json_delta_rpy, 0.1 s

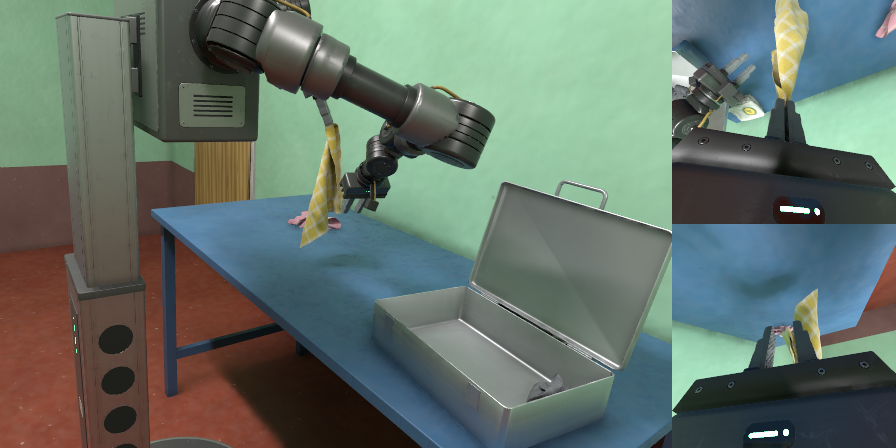R 476 -15 205, 13 64 -76, -98 21 0, 26. L 466 116 411, 35 -23 -91, 67 74 7, 2. Base. Camera -268 -1038 541, 54 79 -29, 84 -54 8

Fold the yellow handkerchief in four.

{"right": {"position": {"x": 0.8, "y": 3.6, "z": -2.3}, "rotation": {"roll": 1.6, "pitch": -0.3, "yaw": 0.0}}, "left": {"grip": 0.05}}
